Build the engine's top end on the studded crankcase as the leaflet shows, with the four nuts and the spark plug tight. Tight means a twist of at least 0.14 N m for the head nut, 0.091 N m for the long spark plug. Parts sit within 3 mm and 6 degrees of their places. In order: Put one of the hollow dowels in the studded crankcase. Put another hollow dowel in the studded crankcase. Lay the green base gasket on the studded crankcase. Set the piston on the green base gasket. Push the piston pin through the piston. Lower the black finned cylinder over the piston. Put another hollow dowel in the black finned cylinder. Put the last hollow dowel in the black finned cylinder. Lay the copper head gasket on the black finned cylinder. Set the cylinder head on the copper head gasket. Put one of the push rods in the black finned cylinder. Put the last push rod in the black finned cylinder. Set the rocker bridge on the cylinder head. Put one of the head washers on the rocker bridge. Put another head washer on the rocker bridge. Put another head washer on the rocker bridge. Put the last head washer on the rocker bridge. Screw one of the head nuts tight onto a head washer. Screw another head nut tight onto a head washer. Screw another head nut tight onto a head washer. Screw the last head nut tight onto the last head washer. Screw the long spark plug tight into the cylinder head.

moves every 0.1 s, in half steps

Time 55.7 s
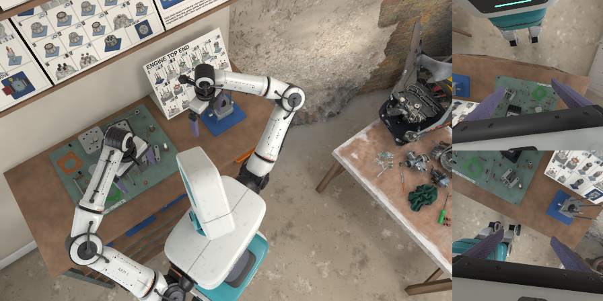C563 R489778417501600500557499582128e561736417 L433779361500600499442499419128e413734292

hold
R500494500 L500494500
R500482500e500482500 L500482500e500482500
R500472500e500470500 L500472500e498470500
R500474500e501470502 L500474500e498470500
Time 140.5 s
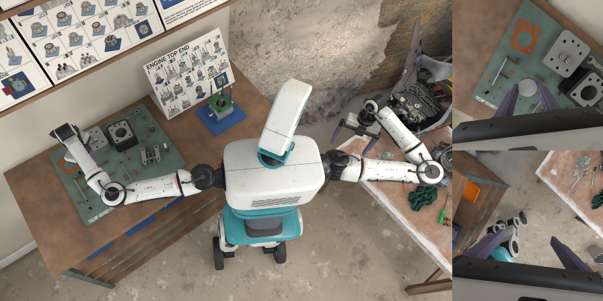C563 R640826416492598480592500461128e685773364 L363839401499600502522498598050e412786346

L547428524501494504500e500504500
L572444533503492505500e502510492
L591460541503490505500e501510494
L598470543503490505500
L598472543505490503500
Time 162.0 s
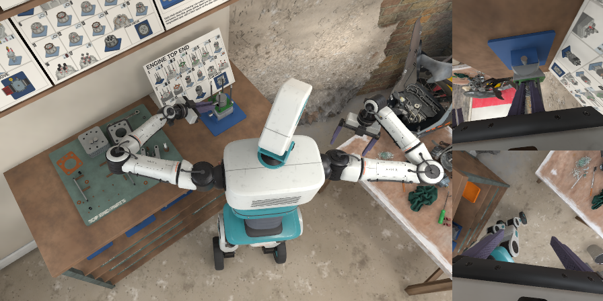C563 R640826416492598480592500461128e684773364 L495836476569550552441499581012e412781378

L507500506
L507500506
L509498506
L509498506
L509500506
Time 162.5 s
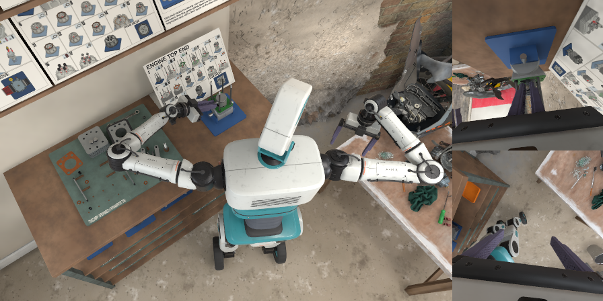C563 R640826416492598480592500461128e684773364 L497836477569550552441499581012e413780380

L507500504
L507500504
L509498506
hold
hold
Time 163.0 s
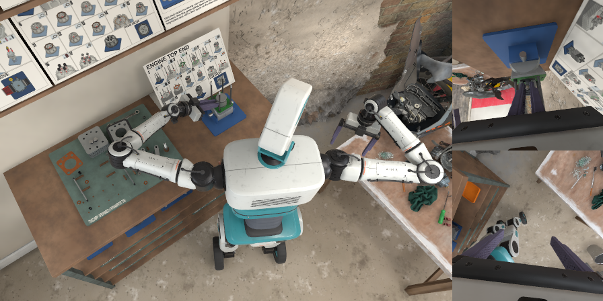C563 R640826416492598480592500461128e684773364 L498836479569550551441499581012e413780383

hold
L500500498502500500514
L500500498502500500509
hold
hold
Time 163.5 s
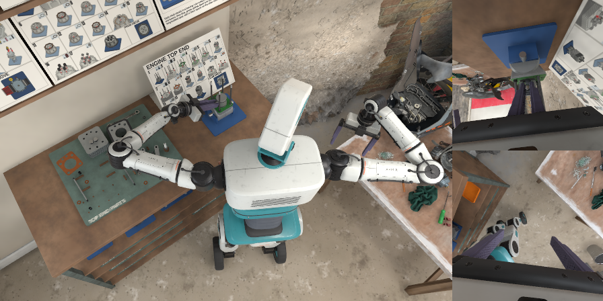C563 R640826416492598480592500461128e684773364 L499836478569550552441498580021e413780382

hold
L500500500
hold
hold
L497500497
L489498493
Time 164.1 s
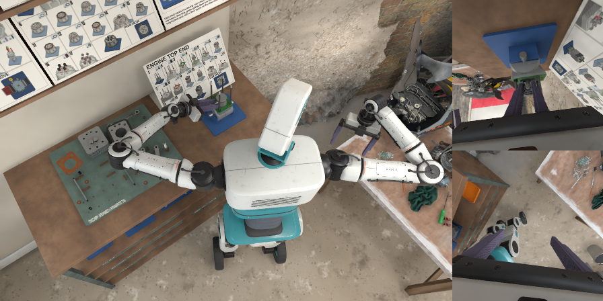C563 R640826416492598480592500461128e684773364 L498836478569550552441499581021e413780382

L484500490
L483502487
L488506491
L495510495
L498510500
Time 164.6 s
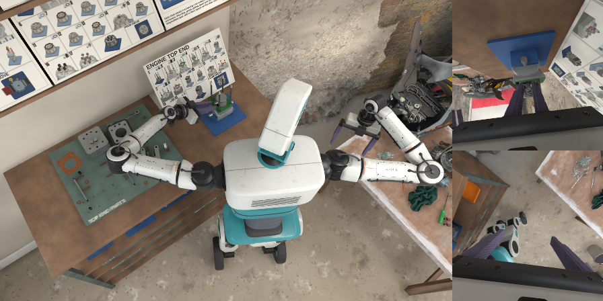C563 R640826416492598480592500461128e684773364 L495837476569550552441499581021e412781378

hold
hold
hold
L500500500498500500479
hold
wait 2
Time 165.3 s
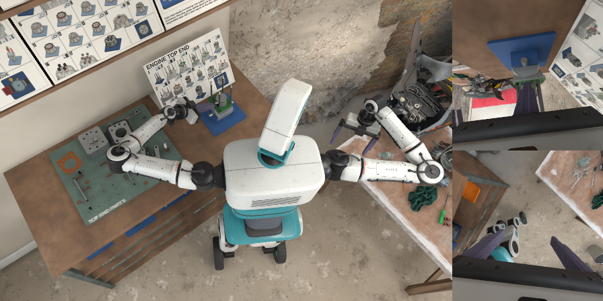C563 R640826416492598480592500461128e684773364 L495838476569550551441499581000e412781379

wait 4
L502500500
L505500503
L507500504
L509500506
L509500506
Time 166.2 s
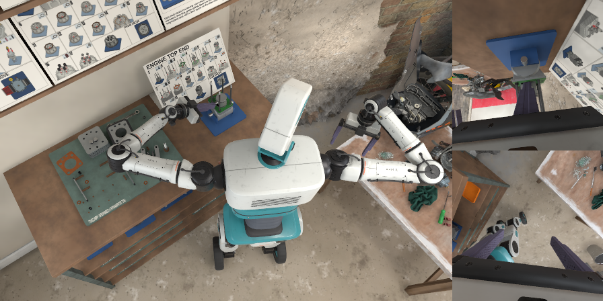C563 R640826416492598480592500461128e684773364 L496838477569550551441499581000e413781380

L509500506
L509498506
L507498506
L507500506
L507500504
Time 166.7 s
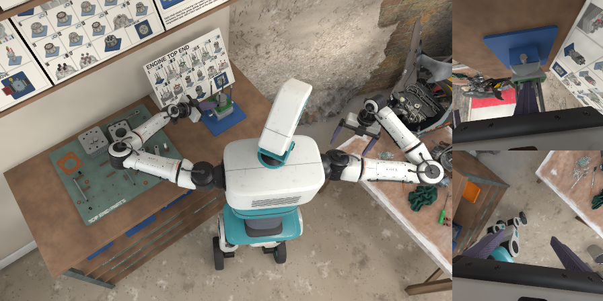C563 R640826416492598480592500461128e684773364 L498838478569550552441499581000e413781383

L506500501
L504498501
hold
L500500500
hold
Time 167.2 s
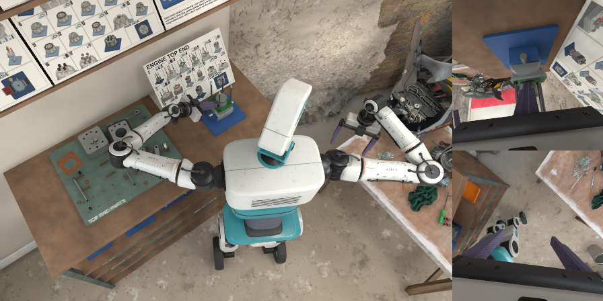C563 R640826416492598480592500461128e684773364 L499838479569550552441499580000e413781383

hold
hold
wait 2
L484494488
L469488478
L465484475
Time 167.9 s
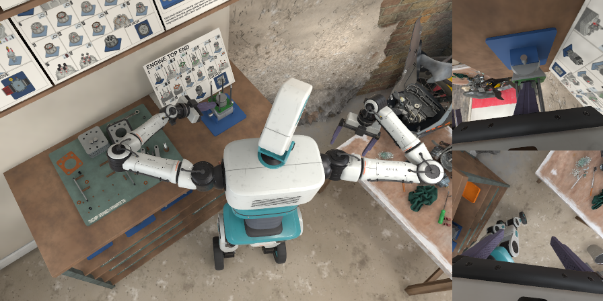C563 R640826416492598480592500461128e684773364 L495836476569550552441499580000e412781379

L470488478
L484494488
L495498497
hold
hold
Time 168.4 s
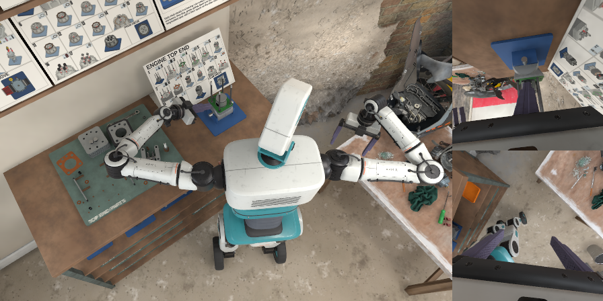C563 R640826416492598480592500461128e684773364 L491835473569550552441499581000e411781374

L481492487501502502500
L463484474505506505500
L462486472509512515500
L469496478513516522500
L469500482516520525500
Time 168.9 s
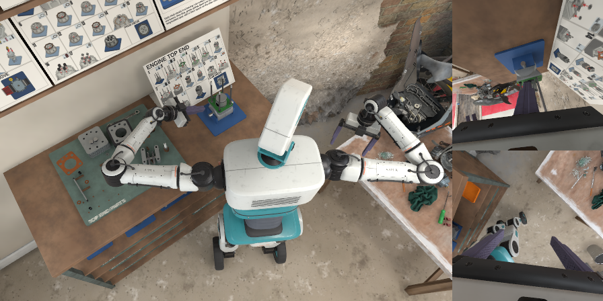C563 R640826416492598480592500461128e684773364 L483832467568555549450486585000e411781366

L466502479518522527500
L464502479518520527500
L467502477516520527514
L466502479516522527508
L466504481516522527539
